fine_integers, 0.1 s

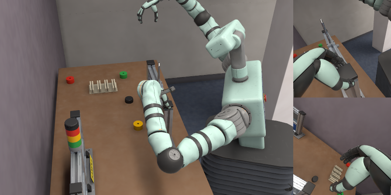R 555 -246 503, -5 11 -99, 95 33 -1, 59, tips 6 4 104, 17 75 106, 3 75 106. L 376 118 285, -46 -21 -86, -41 91 0, 35, tips 13 -13 105, 18 -61 105, 4 -61 105. Base. Camera 176 1263 1142, 20 -79 -58, -97 -25 0
55482,-24579,50252,-17631,-24723,-875,5882,619,385,10398,1735,7517,10586,326,7538,10550,37635,11763,28497,5465,-25639,1500,3484,1301,-1333,10454,1824,-6051,10515,406,-6104,10520,0,0,0

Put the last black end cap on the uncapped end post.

55472,-24590,50253,-17632,-24723,-872,5871,617,312,10380,1730,7564,10581,346,7554,10536,37673,11702,28358,5466,-25644,1501,1984,1382,-3107,10051,1766,-4893,10229,411,-5454,10345,3,-2,0
